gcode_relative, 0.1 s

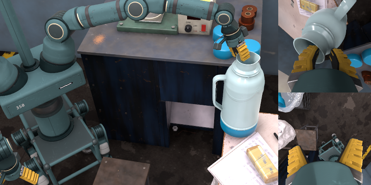R 546 -241 877, 0 0 -100, -53 -85 0, 87. L 591 729 998, 34 21 -92, -94 13 -31, 30. Camera 1429 -133 1997, -64 30 -71, 51 85 -10

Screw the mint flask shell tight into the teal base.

T1 G91 G1 X0.0 Y0.1 Z0.0
T2 G91 G1 X1.3 Y-4.7 Z-0.2 A-2.3 B-0.4 C7.0 S28.0
